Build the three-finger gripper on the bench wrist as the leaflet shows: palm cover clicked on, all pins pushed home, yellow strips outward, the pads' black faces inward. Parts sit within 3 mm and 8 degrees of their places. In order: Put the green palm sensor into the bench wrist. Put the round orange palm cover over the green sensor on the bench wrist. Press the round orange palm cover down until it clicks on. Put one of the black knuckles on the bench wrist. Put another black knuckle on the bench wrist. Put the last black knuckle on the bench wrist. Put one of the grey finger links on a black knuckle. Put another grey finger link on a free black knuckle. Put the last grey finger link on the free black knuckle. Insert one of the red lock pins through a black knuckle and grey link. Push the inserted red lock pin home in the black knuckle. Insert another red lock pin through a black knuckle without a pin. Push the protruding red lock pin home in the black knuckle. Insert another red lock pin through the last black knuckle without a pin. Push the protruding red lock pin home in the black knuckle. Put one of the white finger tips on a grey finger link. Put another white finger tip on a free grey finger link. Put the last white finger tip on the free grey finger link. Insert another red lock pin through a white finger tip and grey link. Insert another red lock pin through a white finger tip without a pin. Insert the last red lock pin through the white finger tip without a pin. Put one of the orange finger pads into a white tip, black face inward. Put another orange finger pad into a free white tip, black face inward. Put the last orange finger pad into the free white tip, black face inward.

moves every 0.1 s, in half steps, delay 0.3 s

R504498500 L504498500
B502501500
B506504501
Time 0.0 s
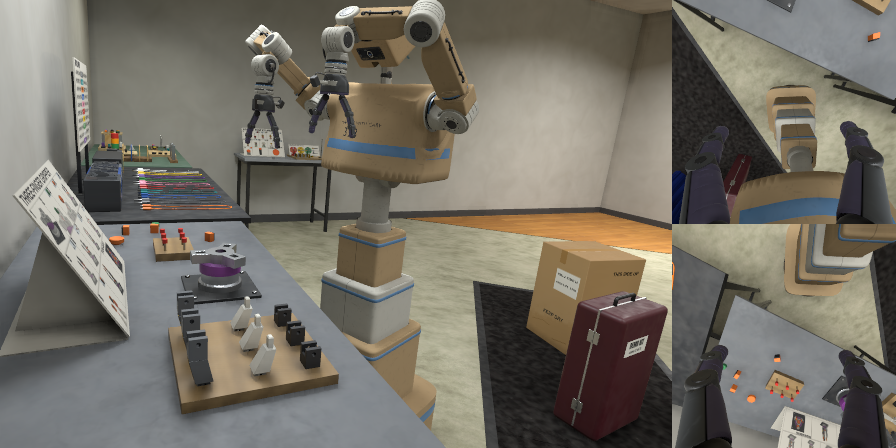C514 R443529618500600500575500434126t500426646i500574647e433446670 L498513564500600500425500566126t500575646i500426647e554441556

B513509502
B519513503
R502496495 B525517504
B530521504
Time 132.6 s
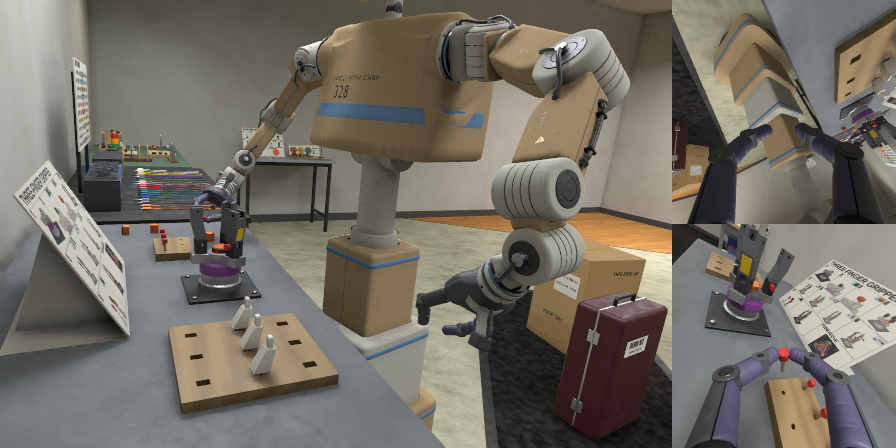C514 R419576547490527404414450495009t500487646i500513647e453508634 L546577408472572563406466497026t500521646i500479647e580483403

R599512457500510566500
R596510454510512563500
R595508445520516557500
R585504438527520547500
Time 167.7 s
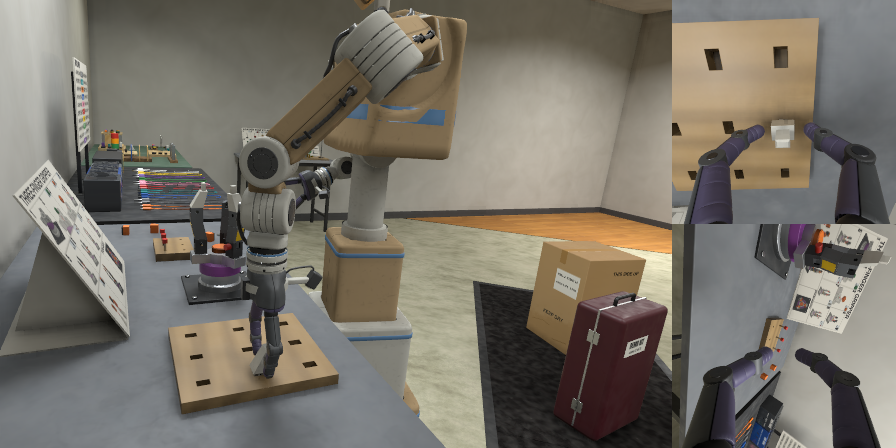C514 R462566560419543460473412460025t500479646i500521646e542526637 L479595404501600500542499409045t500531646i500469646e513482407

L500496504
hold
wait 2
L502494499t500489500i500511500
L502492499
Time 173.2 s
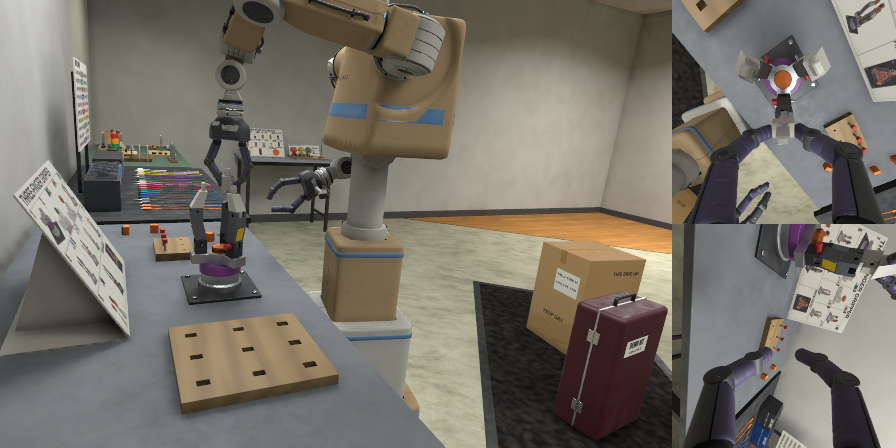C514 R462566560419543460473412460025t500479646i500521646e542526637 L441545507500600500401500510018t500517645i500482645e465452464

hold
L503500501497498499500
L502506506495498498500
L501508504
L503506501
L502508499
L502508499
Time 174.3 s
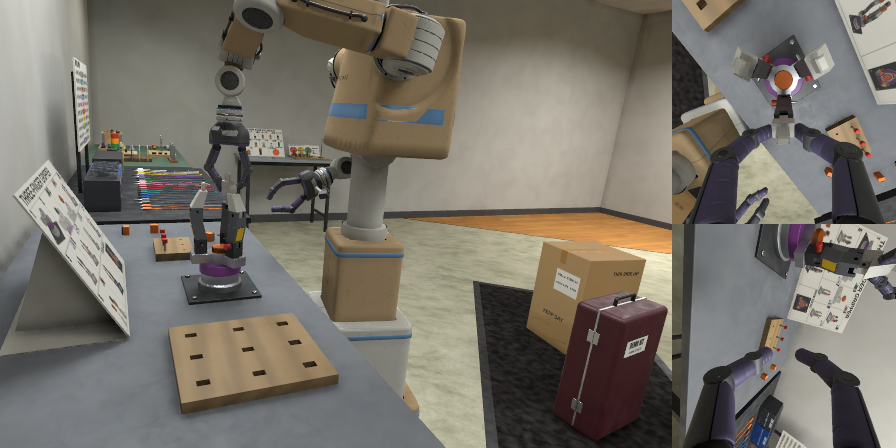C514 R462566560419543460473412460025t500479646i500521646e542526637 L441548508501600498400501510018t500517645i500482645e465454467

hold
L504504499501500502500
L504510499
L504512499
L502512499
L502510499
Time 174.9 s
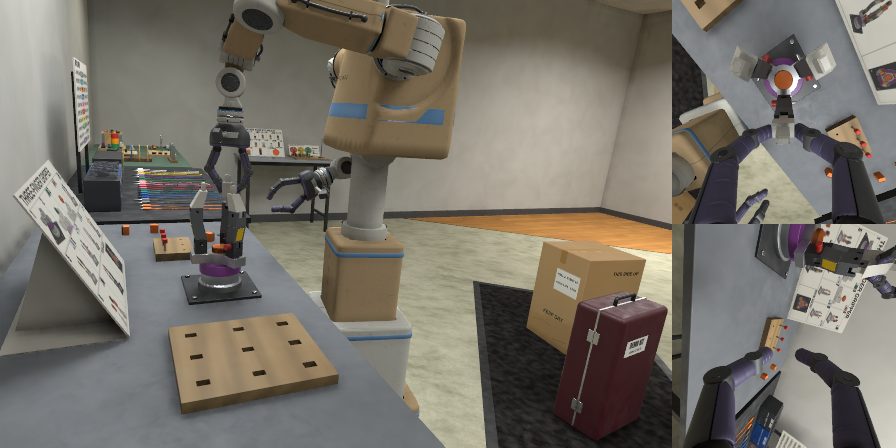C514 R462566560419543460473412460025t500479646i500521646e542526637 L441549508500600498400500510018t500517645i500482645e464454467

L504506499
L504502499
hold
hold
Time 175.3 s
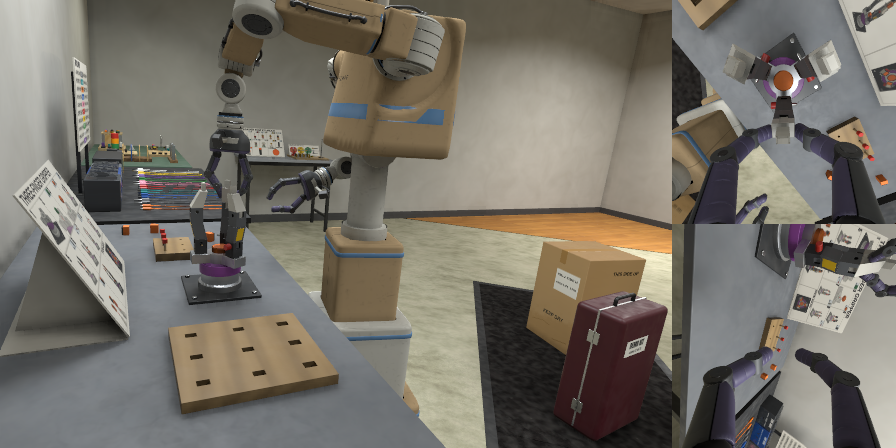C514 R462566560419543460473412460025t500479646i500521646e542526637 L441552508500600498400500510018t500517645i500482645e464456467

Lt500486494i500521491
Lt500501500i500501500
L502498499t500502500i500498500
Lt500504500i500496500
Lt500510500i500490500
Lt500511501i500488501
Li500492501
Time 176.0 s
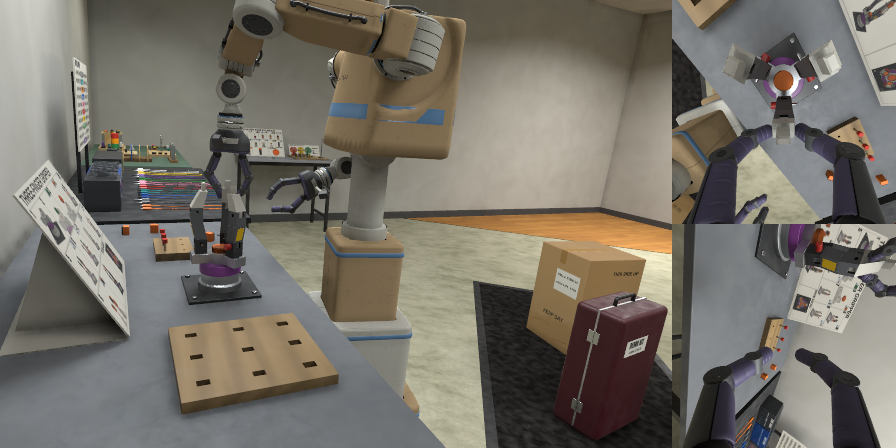C514 R462566560419543460473412460025t500479646i500521646e542526637 L441552508500600498400500510023t500520645i500480646e464456467

Lt500503501
L504488500
L503472501
L502454499
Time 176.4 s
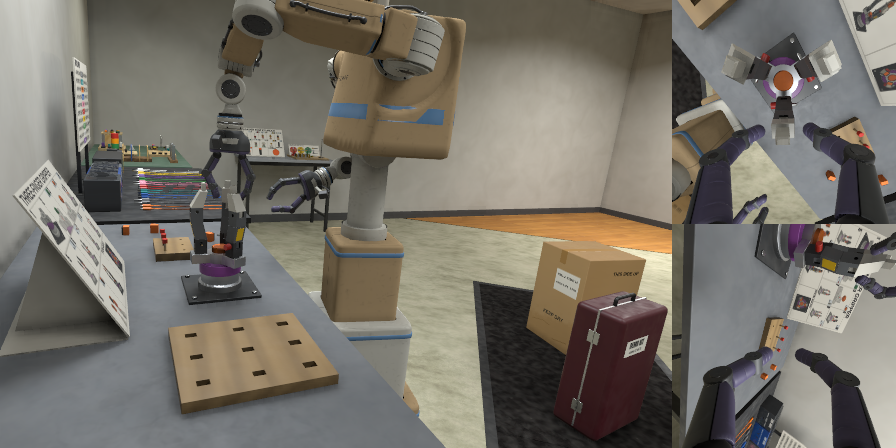C514 R462566560419543460473412460025t500479646i500521646e542526637 L441552508500600498400500510044t500531646i500470646e464456467

L501436497
L504438499
L504454499
L502474499500498500500
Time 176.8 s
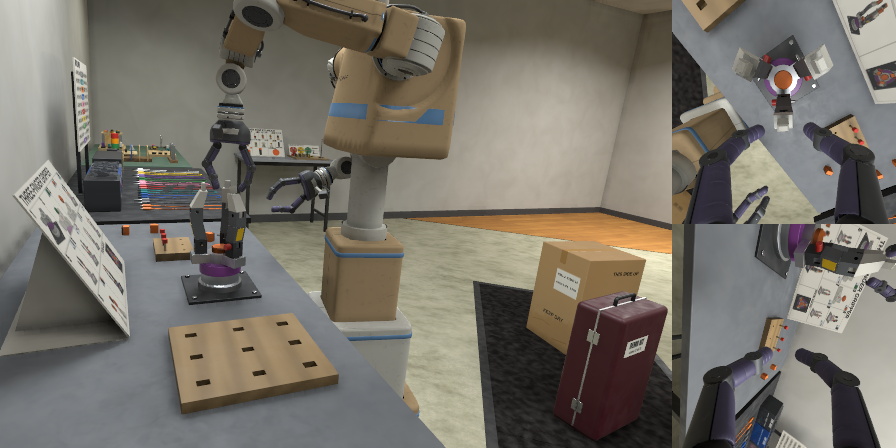C514 R462566560419543460473412460025t500479646i500521646e542526637 L441545508500600498400500510045t500531646i500470647e465453467

L502488499
hold
hold
B500499499
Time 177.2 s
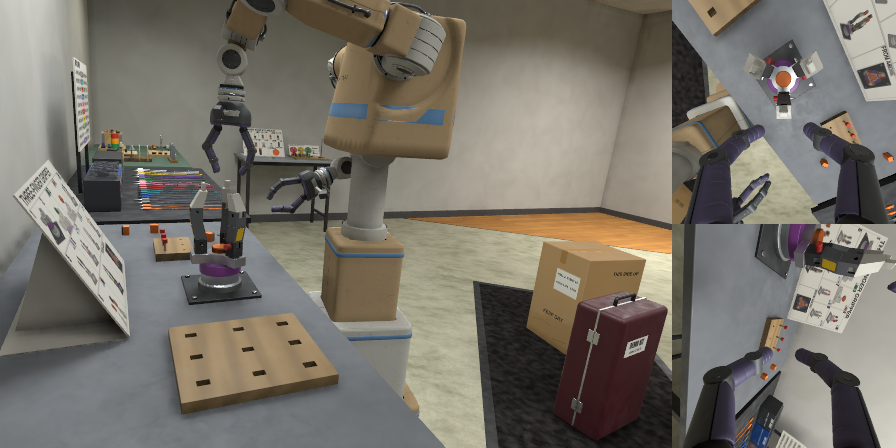C514 R462566560419543460473412460025t500479646i500521646e542526637 L441537508499600498400500509045t500531646i500470647e466447465

B502492494
B506479487
B510465479
B512455472
B514447467
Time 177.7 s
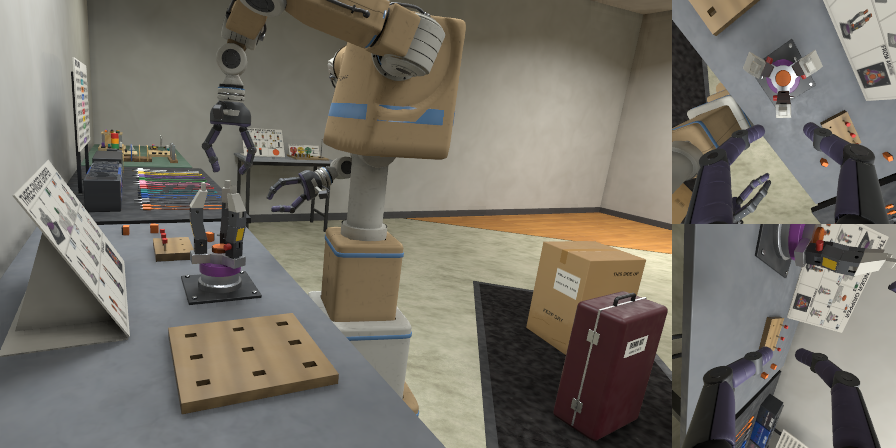C514 R462566561419543461473412460025t500479646i500521646e542526638 L441537509500600499400500510045t500531646i500470647e465447467

B514445466
B513448468
B512456473
B510465479
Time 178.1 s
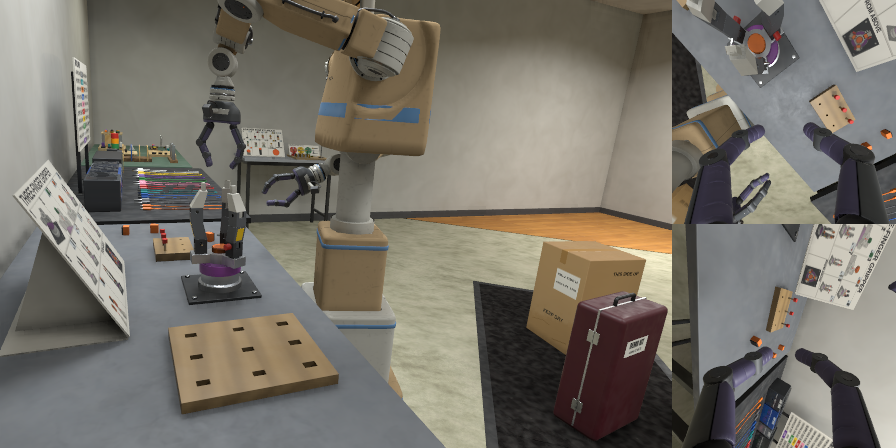C514 R454566584416543468469412463025t500479646i500521646e541526654 L429537534500600498402500517045t500531646i500470647e451447490

B505480487
hold
hold
hold
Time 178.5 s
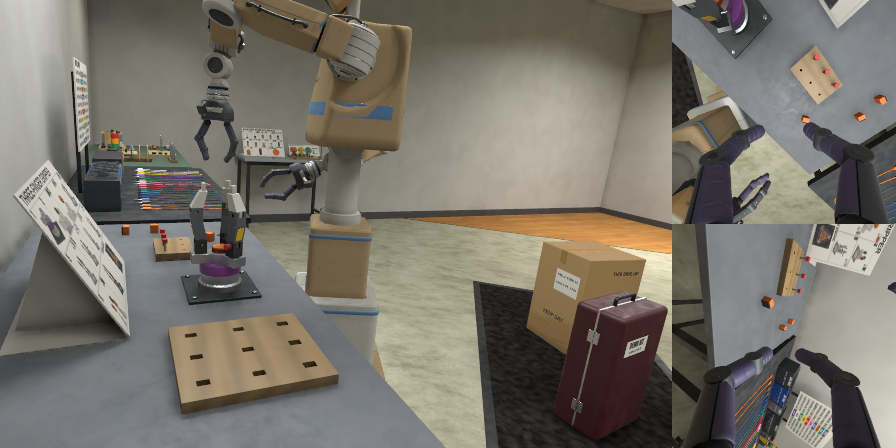C514 R450566608414543474466412466025t500479646i500521646e541526670 L420537561499600498403500525045t500531646i500470647e438446513

hold
hold
hold
hold
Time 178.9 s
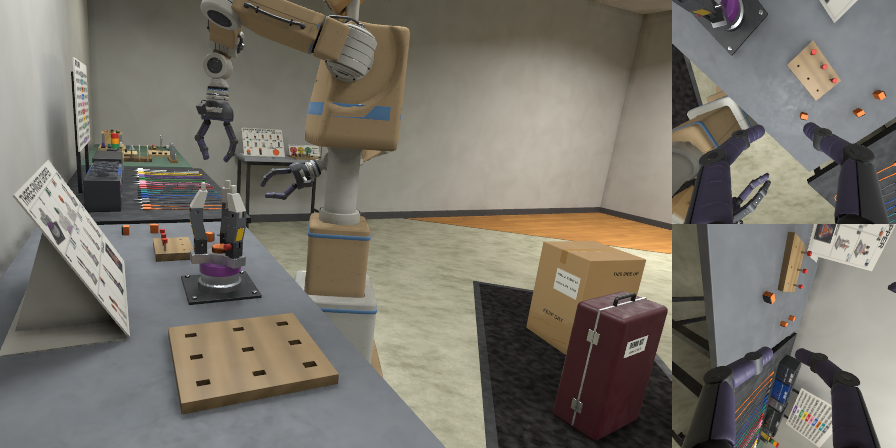C514 R450566609413543475466412466025t500479646i500521646e542526671 L420536561499600499403500526045t500531646i500470647e437447516

hold
hold
hold
L491502493501506504500t500495500i500505500
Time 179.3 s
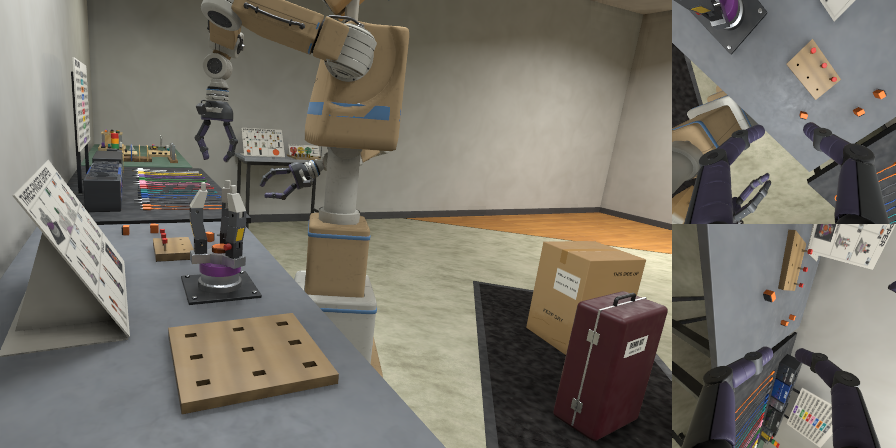C514 R449566610413543475466412466025t500479646i500521646e541526672 L419537563499600498404500526045t500531646i500470647e437447516

L476508484504514509500
L464526469509528518500t500495500i500505500
L456546455511540528500t500495500i500505500
L459558450510548535500t500495500i500505500
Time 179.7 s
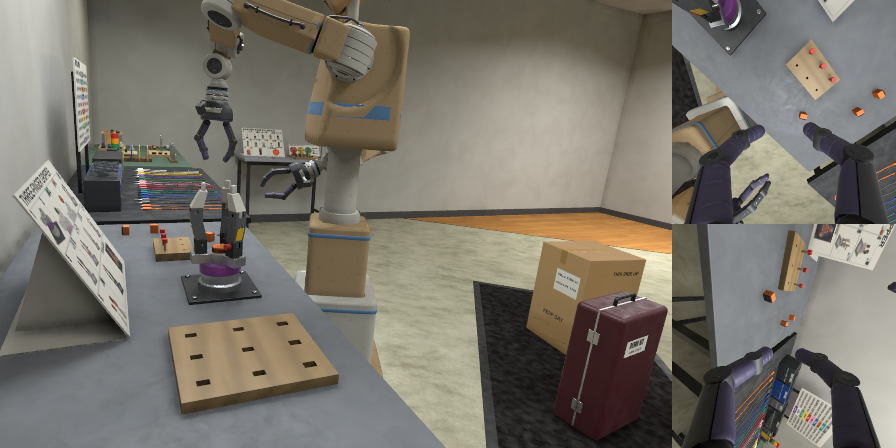C514 R449566610413543475466412466025t500479646i500521646e541526671 L418537562498600499404499528043t500530646i500470647e437447516

L465562454507552538500t500497499i500503499
L471562460503550540500t500491497i500513496
L477560464499548541500t500496499i500505499
L479560468493544542500t500493498i500510497
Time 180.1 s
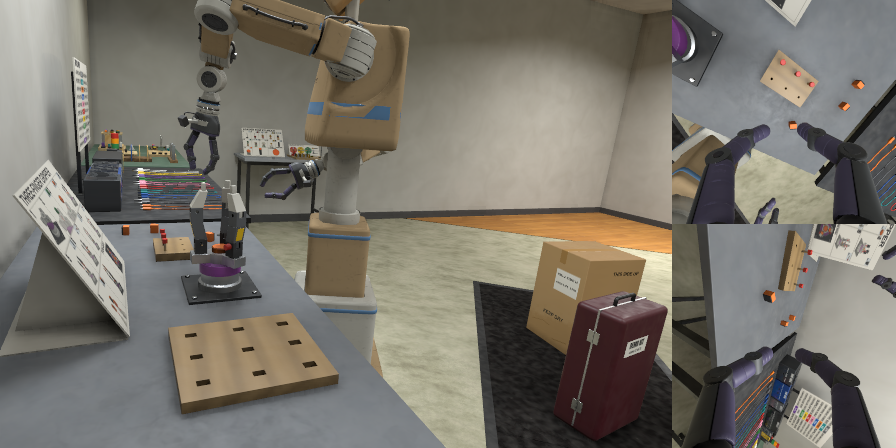C514 R449566610413543475466412466025t500479646i500521646e541526672 L409546554481598508417480552029t500523646i500477647e436452503

L479558469486540542500t500504502i500495502e511572453
L479554474481536540500t500505502e516582459
L478556477475532540500e518588469
L479560480467526541500i500497501e514590499
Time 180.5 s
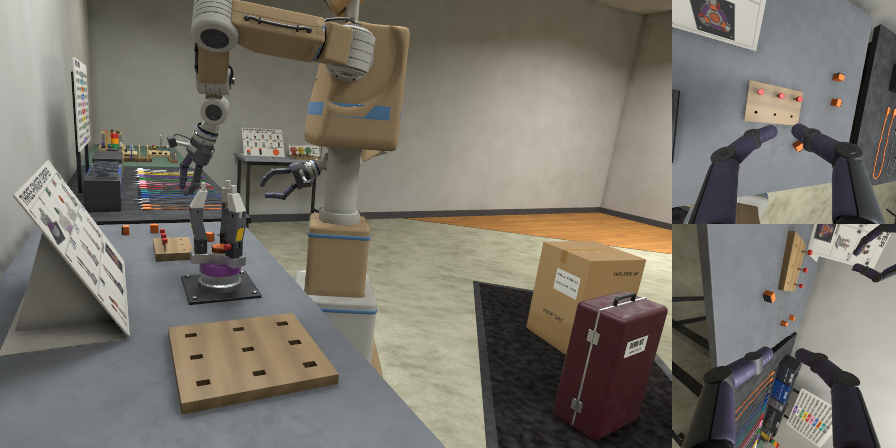C514 R449566610413543475466412466025t500479646i500521646e541526672 L402560546459589518450461577015t500516644i500485644e438462491

L479566485458518540500e511594523
L484572493453510534500e508594553
L491568499453504527500e505584578
L497548503464500518500
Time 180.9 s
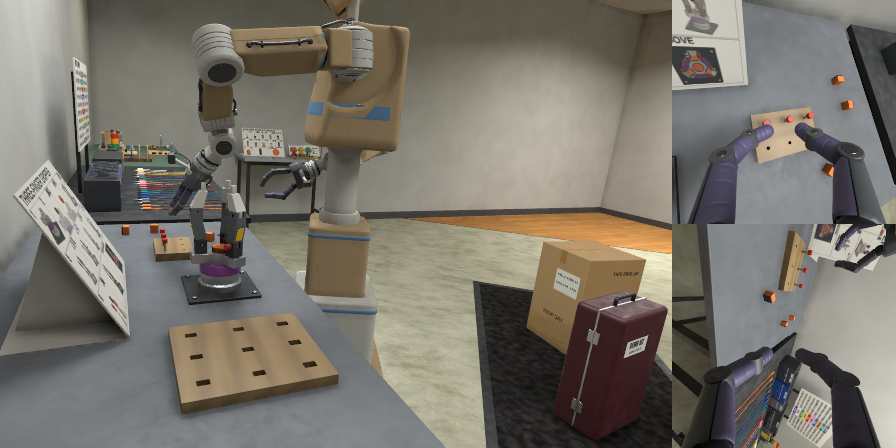C514 R449566610413543475466412466025t500479646i500521646e541526672 L396572541439578514481468593024t500521646i500480646e441480486

L500528506478498511500
L501512504489498504500
hold
hold
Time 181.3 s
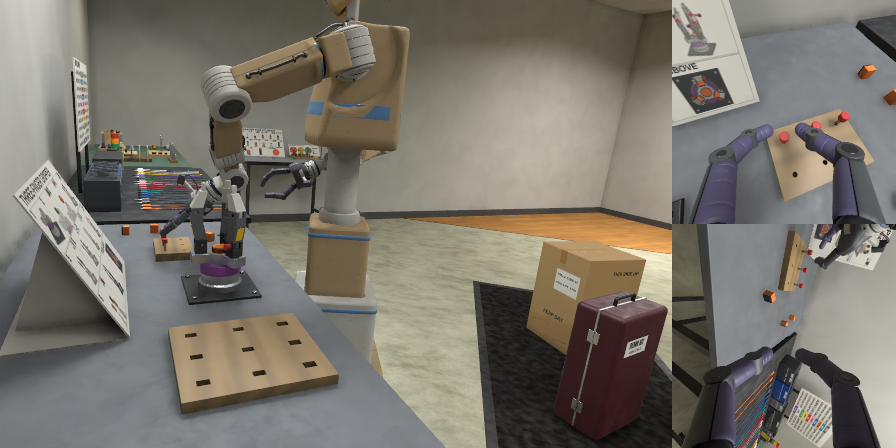C514 R449566610413543475466412466025t500479646i500521646e541526671 L393586539425566495489495599025t500521646i500480646e442497498

hold
hold
hold
hold
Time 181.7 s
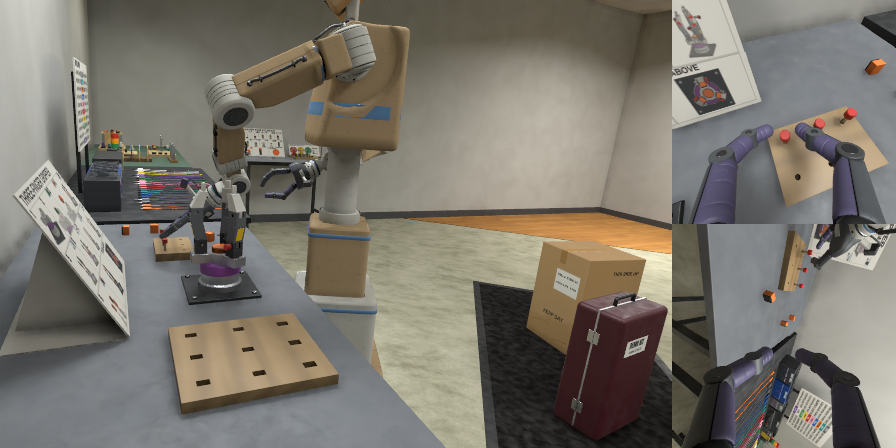C514 R449566610413543475466412466025t500479646i500521646e541526671 L393588540424564491488500599025t500521646i500480646e443500501

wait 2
L503508501
L503518501501498502500
L503518501
L503514501
hold
L502500499
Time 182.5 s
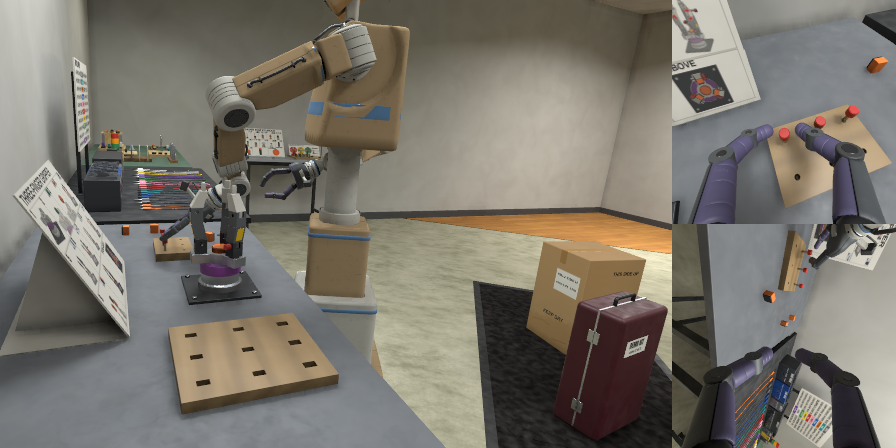C514 R449566610413543475466412466025t500479646i500521646e541526672 L393591540424564490487500599025t500521646i500480646e443501503

hold
hold
L502496499500502500500t500495500i500504500
hold
L504498499t500495500i500505500
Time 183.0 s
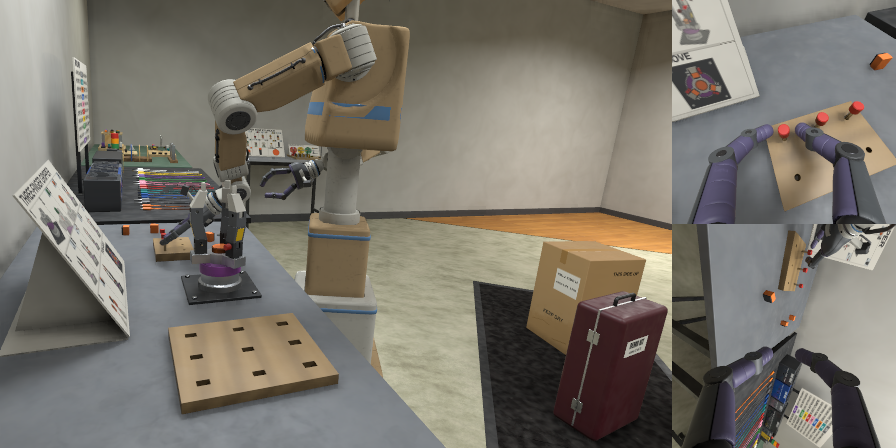C514 R449566610413543475466412466025t500479646i500521646e541526671 L393593540423564490487500599025t500521646i500480646e444502504

Lt500495500i500505500
Lt500495500i500505500
Lt500495500i500505500
Lt500498499i500503499
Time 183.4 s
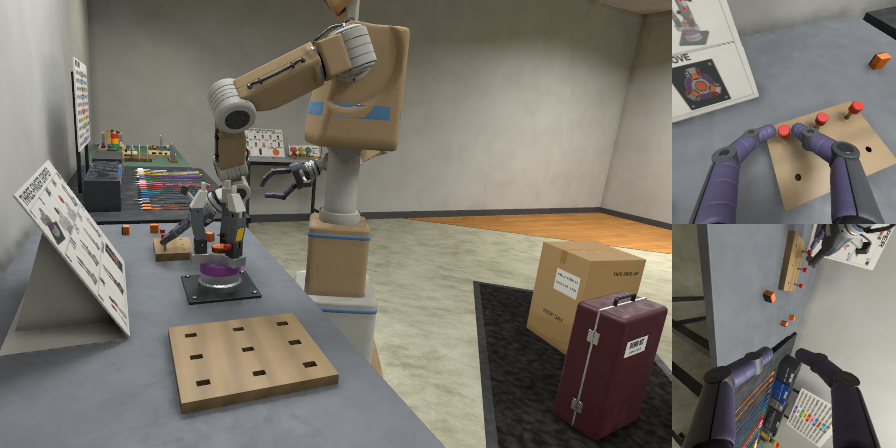C514 R449566610413543475466412466025t500479646i500521646e541526672 L393593540423564491488500599016t500516646i500483646e443502504

L502496499t500495497i500508496
L502484499i500509496
L502470499t500493498i500509497
L501460497501500497500
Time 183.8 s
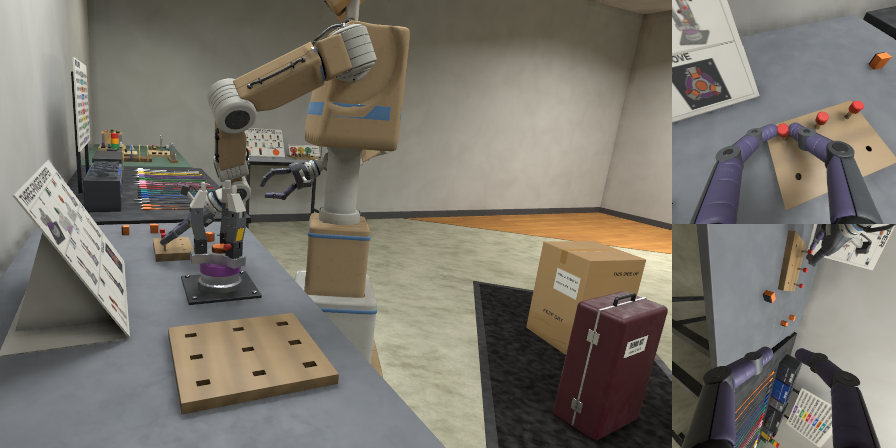C514 R449566610413543475466412466025t500479646i500521646e541526672 L393593540423564491488500599011t500513647i500486647e443502504

L498454490505498496500t500494498
L490450463512496493500
L480450433519494488500
L480452407528492483500
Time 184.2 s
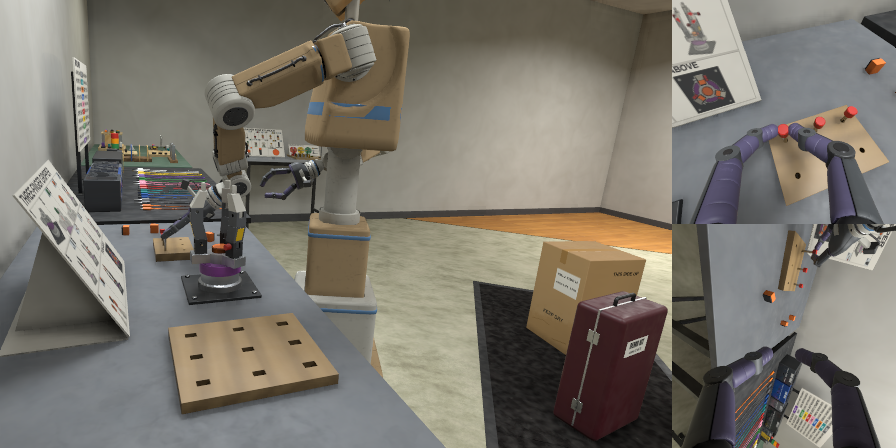C514 R449566610413543475466412466025t500479646i500521646e541526672 L393588540424564491488499599009t500512646i500486647e443499501

L484454390532490479500
L492454383537490475500
L501456383538490472500
L514456389538490470500
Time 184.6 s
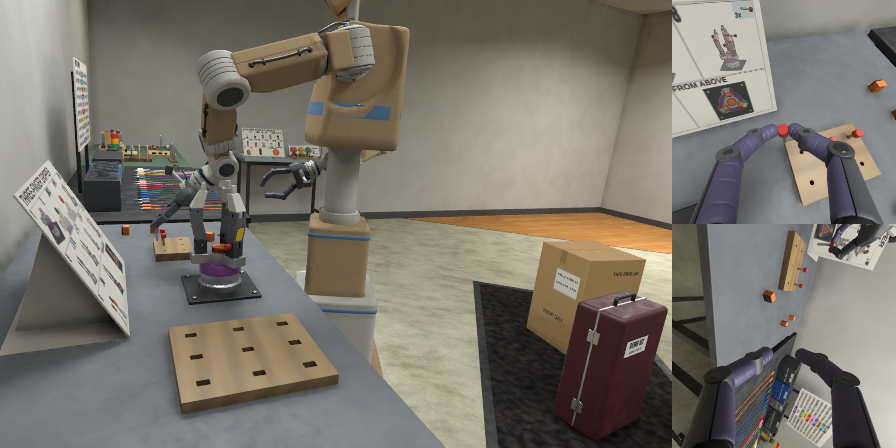C514 R449566610413543475466412466025t500479646i500521646e541526672 L390578527430572497483487598009t500512646i500486647e443487483

L527458395539490467500
L542462400538490466500
L558466406537490464500
L571470414538490459500
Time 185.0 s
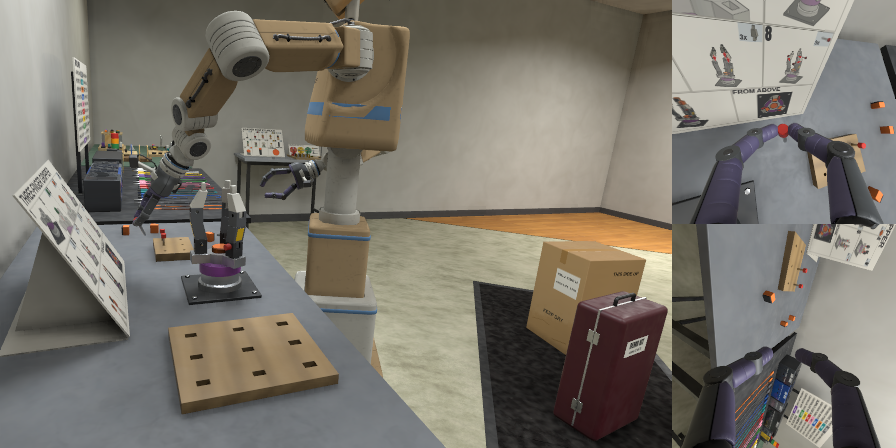C514 R449566609413543475466412466025t500479646i500521646e541526672 L390569503445583513471466590009t500512646i500486647e457474460

L580472419536490456500
L589474426535492454500
L596480438535496452500
L603492455534498450500e474516517
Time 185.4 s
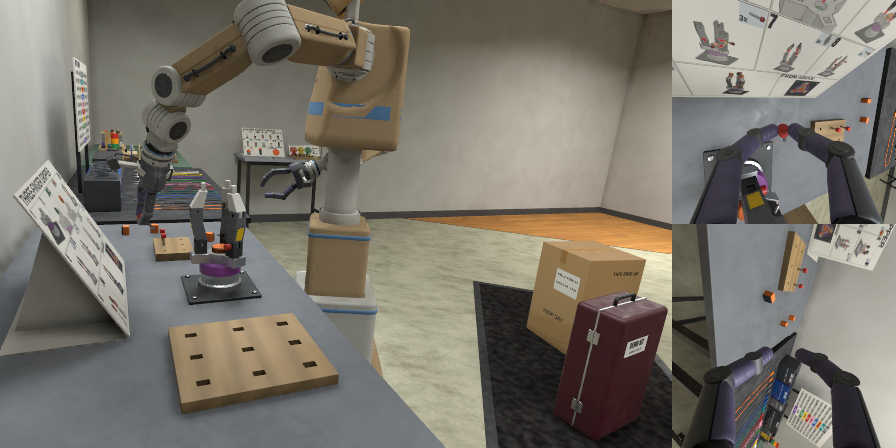C514 R450566609413543475466412466025t500479646i500521646e541526672 L402562482467588534454453575009t500512646i500486647e471469449

Re499500498 L607500473530498451500e463526521
L592504500525500460500
L567504523518502469500
L550504528510502477500
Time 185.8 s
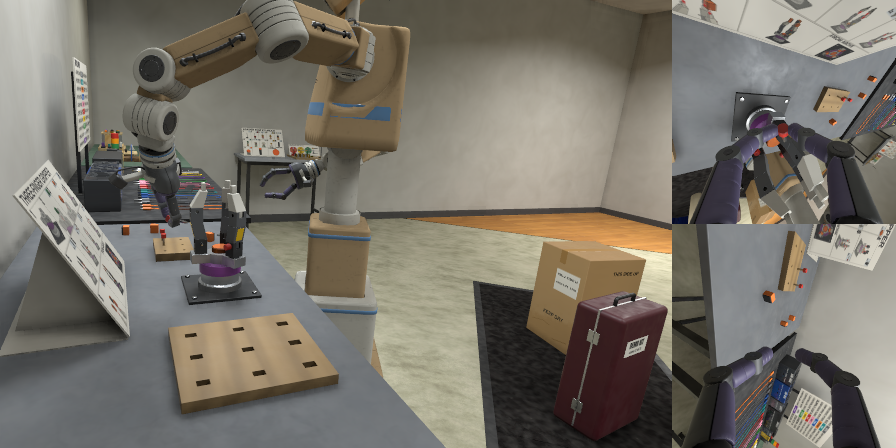C514 R449566609413543475466412466025t500479646i500521646e541527672 L423558469495583556434455561009t500512646i500486647e472469449

L526500522506502487500
L514500514
L507498506501500497500
hold
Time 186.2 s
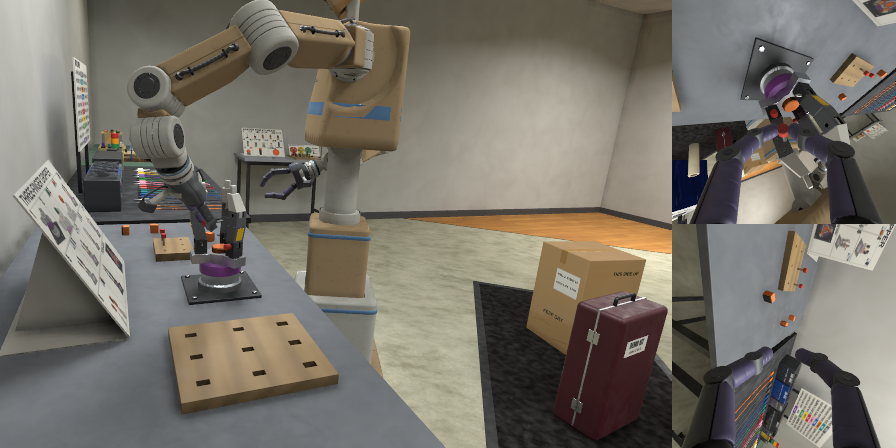C514 R449566609413543475466412466025t500479646i500521646e541526672 L438559471513573567425464555009t500512646i500486647e468473451

hold
hold
hold
L501496504
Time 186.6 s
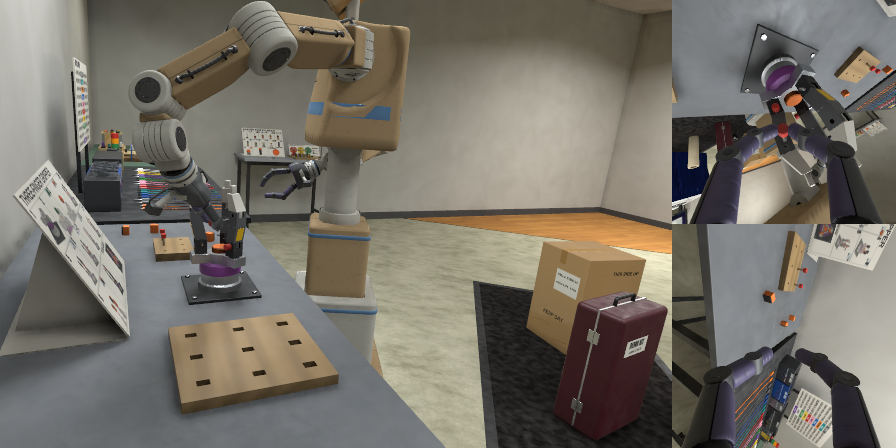C514 R449566609413543475466412466025t500479646i500521646e541526672 L440560472516572568424466554009t500512646i500486647e468473452

L502496506
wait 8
L504490505500502500500
L507484506t500495498i500510496
L509488507
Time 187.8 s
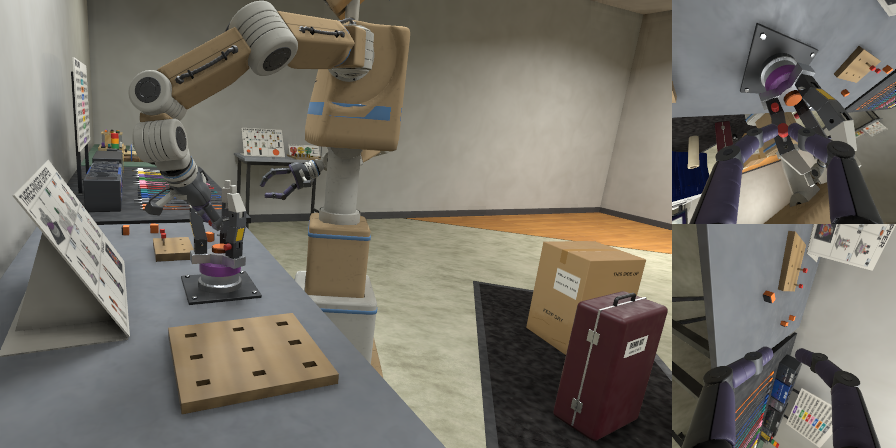C514 R449566609413543475466412466025t500479646i500521646e541526672 L440560473516572568424466555009t500512646i500486647e468473452

L508492510
L508494510
L508496510
L508498510
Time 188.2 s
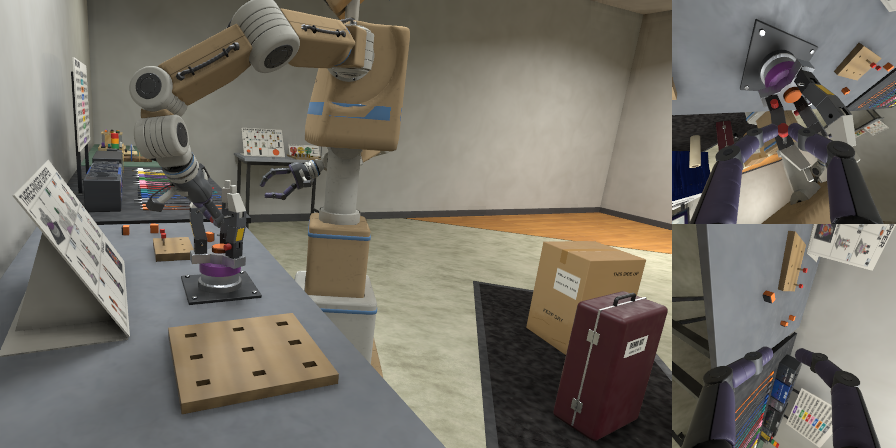C514 R449566609413543475466412466025t500479646i500521646e541526672 L441558473517572568424466555009t500512646i500486647e469472451

hold
L504496505
hold
hold
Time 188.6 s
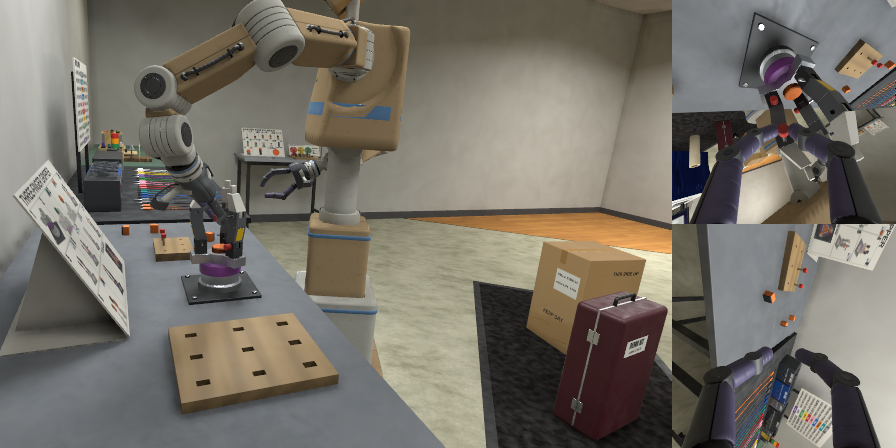C514 R449566609413543475466412466025t500479646i500521646e541526672 L442558475517572568424466555009t500512646i500487646e471471449

hold
hold
L506498509
L510498513
L512496515
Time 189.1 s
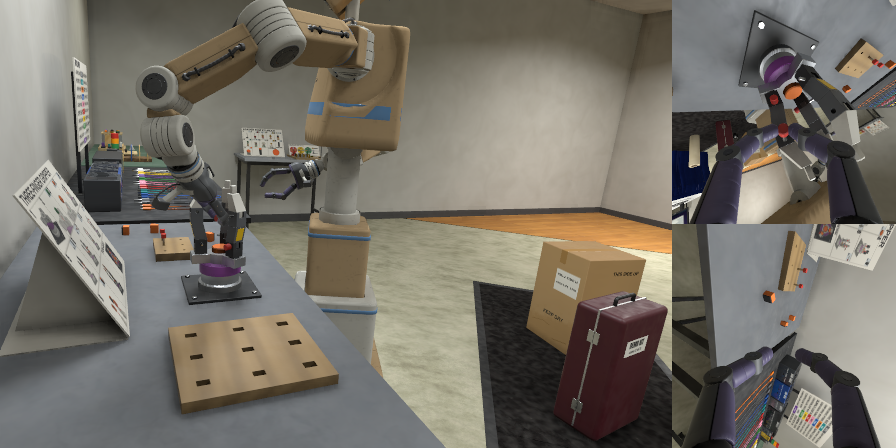C514 R449566609413543475466412466025t500479646i500521646e541526672 L442558475517572568424466555009t500512646i500487646e472471449

L510496513
L506496509
hold
hold
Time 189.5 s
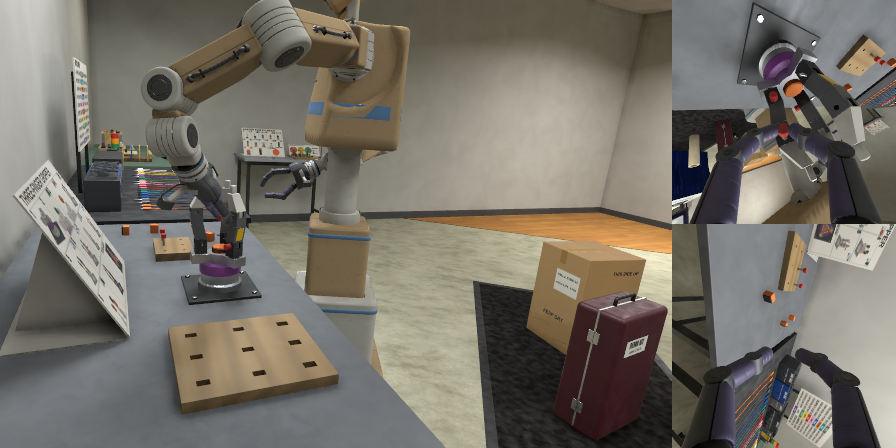C514 R449566609413543475466412466025t500479646i500521646e541526672 L444558477517572568424466555009t500513646i500487646e474471448

Lt500496499i500507498
Lt500499499i500502499
L503498501t500501500i500499500
Lt500503500i500497500
Lt500505500i500495500
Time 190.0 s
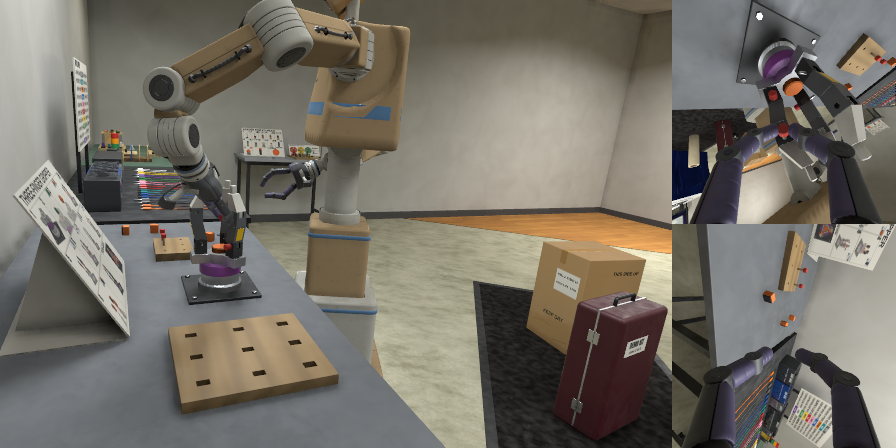C514 R449566609413543475466412466025t500479646i500521646e541526672 L444558478517572568424466555010t500513646i500486647e475471448

L501496502t500508500i500493500
Lt500505500i500496500
hold
hold
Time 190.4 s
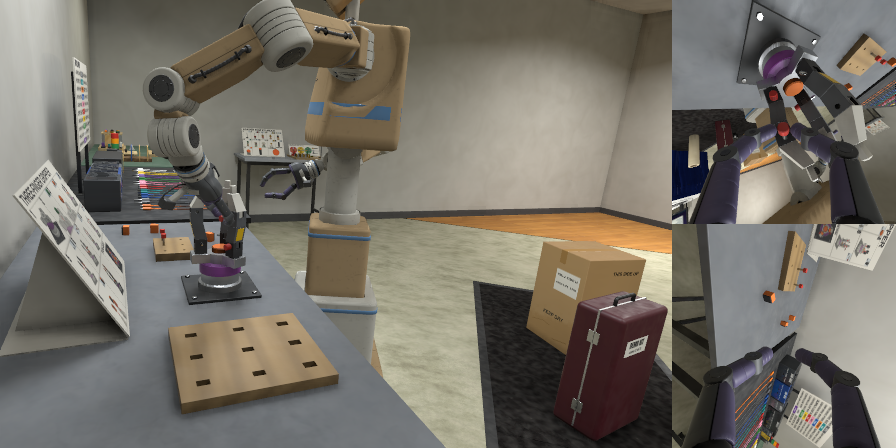C514 R449566609413543475466412466025t500479646i500521646e541526672 L444558477517572568424466555018t500517646i500483647e475471448

L498496494
L492498486
L492500480
L497502477
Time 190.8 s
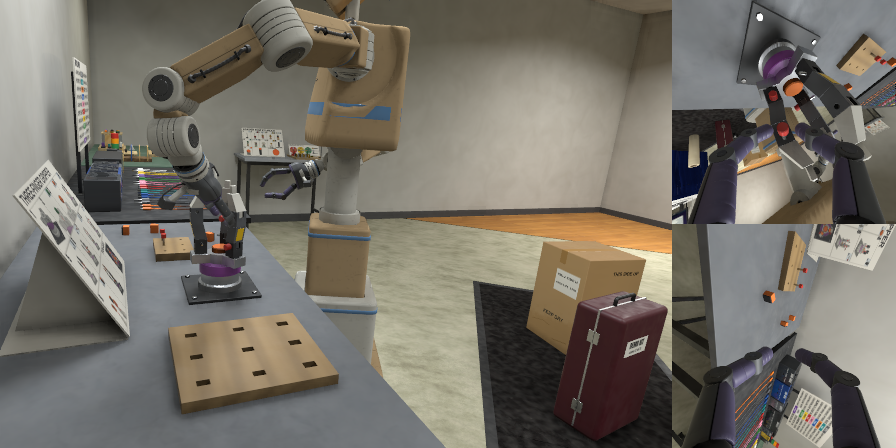C514 R449566609413543475466412466025t500479646i500521646e541526672 L444558477517572568424466555025t500521646i500480647e474471448

L510504481
L522504489
L522502500
L514498509
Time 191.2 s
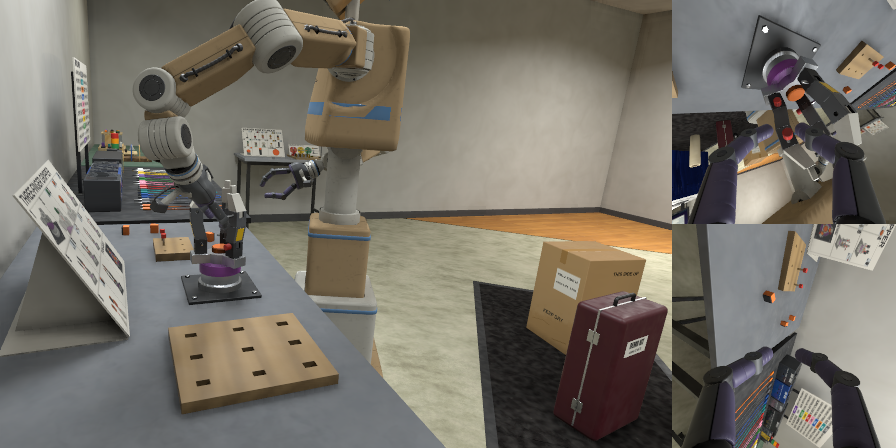C514 R449566609413543475466412466025t500479646i500521646e541526672 L442559472517572568424466555025t500521646i500480647e470472450

L510498515
L509498518
L511496517
L510496515
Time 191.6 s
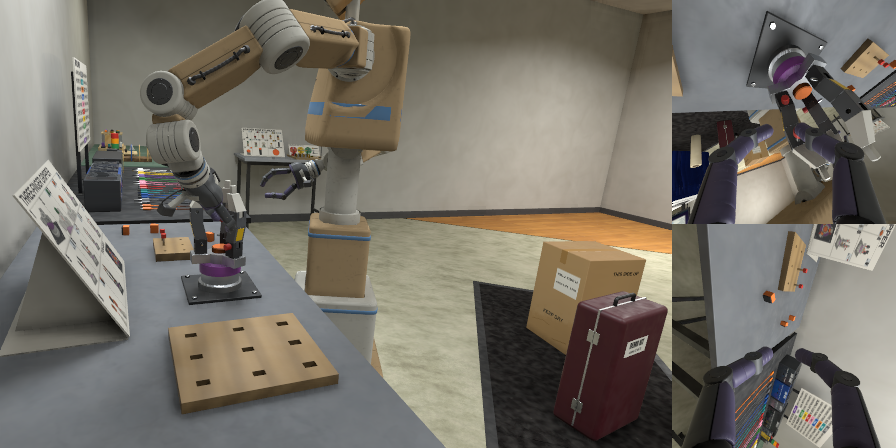C514 R450566609413543475466412466025t500479646i500521646e541526672 L446559472517572568424466555025t500521646i500480647e473472449

L510498515
L510498515
L510496513
L509496512
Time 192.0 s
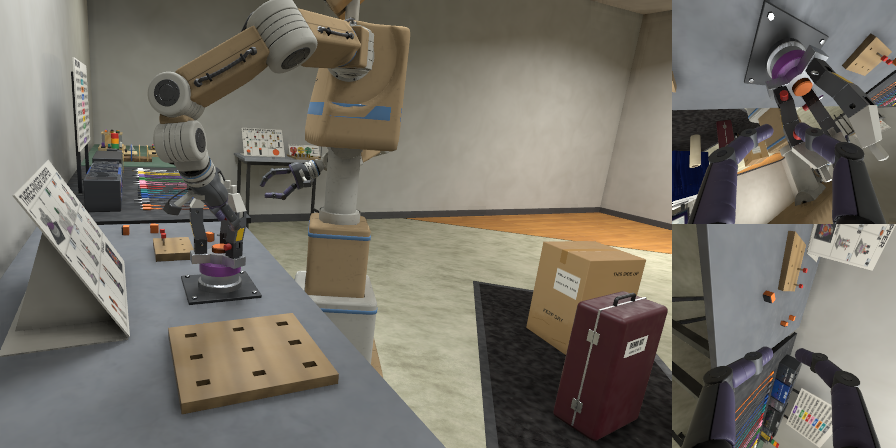C514 R449566609413543475466412466025t500479646i500521646e541526672 L448560475517572568424466555025t500521646i500480647e476472447

hold
hold
L499496496
L494496490
